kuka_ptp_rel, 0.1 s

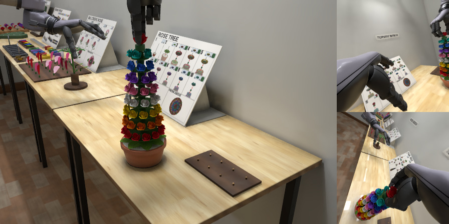R joints 12 28 88 60 -83 -60, 485 -360 343, -1 0 -100, 50 87 -1, 29, tips 15 21 124, 22 64 125, 5 67 125, -12 42 58, -28 40 53. L joints 2 -5 78 74 -41 -68, 496 35 257, 31 -59 -75, -76 32 -56, 96, tips 15 12 123, 26 -105 124, 5 -106 125, -16 -106 122, -40 -102 103. Torso joints 727. Base. Camera 118 -1032 468, 52 76 -39, 83 -56 0

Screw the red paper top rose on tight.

R: PTP_REL {A1 -1.35, A2 -0.14, A3 1.70, A4 -2.19, A5 2.46, A6 5.74}
R: GRIP(14.3)
L: PTP_REL {A1 0.06, A2 0.01, A3 -0.04, A4 0.01, A5 0.00, A6 0.00}
